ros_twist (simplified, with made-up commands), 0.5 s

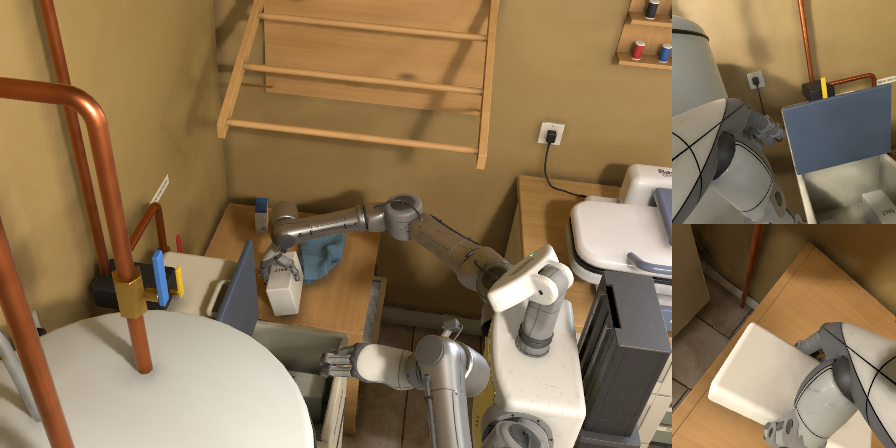R 675 -521 85, -49 0 -87, 87 0 -49, 75, tips 13 18 133, 26 109 136, 6 108 135, -11 109 131. L 389 166 555, 34 -40 -85, -94 -12 -32, 104, tips 9 10 133, 25 -112 135, 6 -113 135, -11 -113 131. Camera 330 1039 1595, 10 -77 -63, -99 -16 4

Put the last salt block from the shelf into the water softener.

right_twist: {linear: {x: -0.012, y: -0.002, z: 0.062}, angular: {x: 0.01, y: 0.16, z: -0.01}}
right_gripper: {position: 0.060}
right_thumb: {thumb_x: 0.002, thumb_y: 0.002, thumb_z: 0.000}
right_index: {index_x: 0.000, index_y: -0.005, index_z: 0.001}
right_middle: {middle_x: 0.000, middle_y: 0.002, middle_z: 0.001}
right_ring: {ring_x: 0.000, ring_y: 0.005, ring_z: 0.000}
left_twist: {linear: {x: 0.001, y: -0.003, z: 0.000}, angular: {x: 0.00, y: 0.00, z: 0.00}}
left_gripper: {position: 0.104}
left_thumb: {thumb_x: 0.000, thumb_y: 0.000, thumb_z: 0.000}
left_index: {index_x: 0.000, index_y: 0.000, index_z: 0.000}
left_middle: {middle_x: 0.000, middle_y: 0.000, middle_z: 0.000}
left_ring: {ring_x: 0.000, ring_y: 0.000, ring_z: 0.000}
